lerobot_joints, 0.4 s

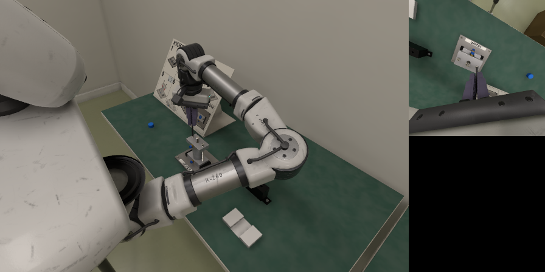R joints 27 105 -68 118 -66 101 -127, 553 222 175, -1 0 -100, -69 72 0, 4. Torso joints 578. Base. Camera 231 -327 669, 42 62 -66, 83 -55 1
{"j1.pos": 27.3, "j2.pos": 104.9, "j3.pos": -67.9, "j4.pos": 118.4, "j5.pos": -65.7, "j6.pos": 101.4, "j7.pos": -127.4, "grip.pos": 4, "t1.pos": 577.7, "forward.pos": 0.0, "left.pos": 0.0, "turn_left.pos": 0.0}

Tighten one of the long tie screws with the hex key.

{"j1.pos": 27.3, "j2.pos": 104.7, "j3.pos": -68.3, "j4.pos": 118.6, "j5.pos": -65.8, "j6.pos": 101.2, "j7.pos": -127.3, "grip.pos": 0, "t1.pos": 577.6, "forward.pos": -0.2, "left.pos": 0.2, "turn_left.pos": 0.0}
